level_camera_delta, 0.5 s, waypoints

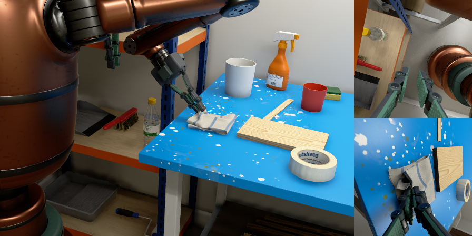R 91 480 1172, 65 69 -32, 67 -72 -19, 2. L -196 387 1320, 6 100 4, -35 5 -94, 20. Camera 522, 2 41 91, 100 -5 0

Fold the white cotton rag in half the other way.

R496511494500489500498 L500500499
